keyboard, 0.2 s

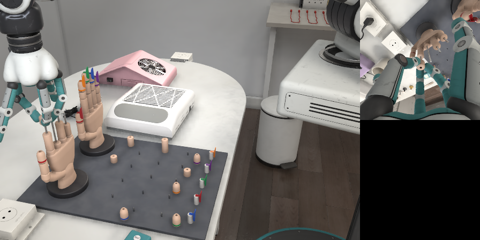R -291 377 674, 0 100 0, 96 0 -28, 11, tips 0 -12 145, 90 -29 145, 9 12 146, -8 11 146, -97 -32 142. Camera 598, 0 50 87, 100 1 0

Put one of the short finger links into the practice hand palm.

> f2 x1 thumb 0 -1 1 index -1 0 0 middle -1 1 0
